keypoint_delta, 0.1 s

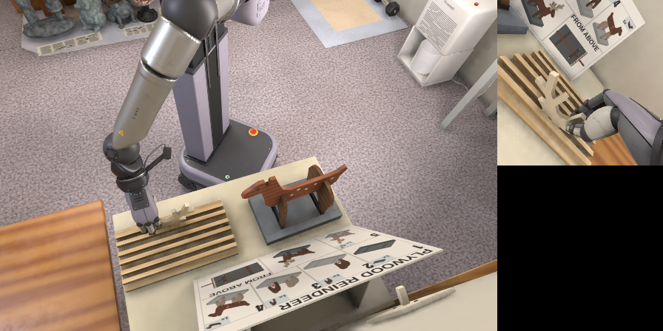R -188 724 281, 0 100 0, 34 -1 -94, 7, tips 13 26 105, 18 45 106, 3 46 105, -10 45 103. Base. Camera 794, 3 85 52, 100 -4 0

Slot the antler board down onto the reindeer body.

R500489500501500495496500508t501511497i500498498m500498499r500498499 B500500500
